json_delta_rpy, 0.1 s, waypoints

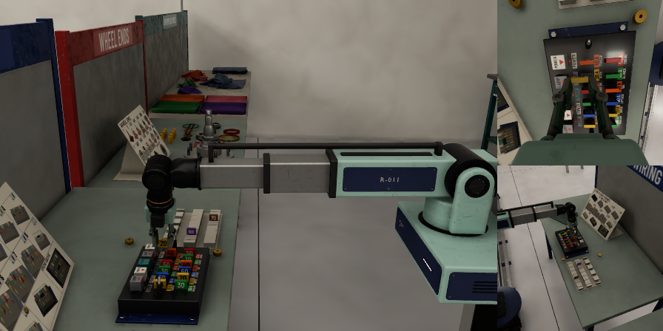R 787 -69 963, 4 -29 -96, -100 4 -5, 28. Base. Camera 556 1092 1578, 0 -95 -32, -100 -1 2

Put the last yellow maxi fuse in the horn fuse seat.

{"arm": {"position": {"x": -12.3, "y": 7.0, "z": -23.0}, "rotation": {"roll": -8.3, "pitch": 3.4, "yaw": 1.3}, "grip": 0.17}, "base": {"forward": -0.1, "left": -0.1, "turn_left": 0.0}}
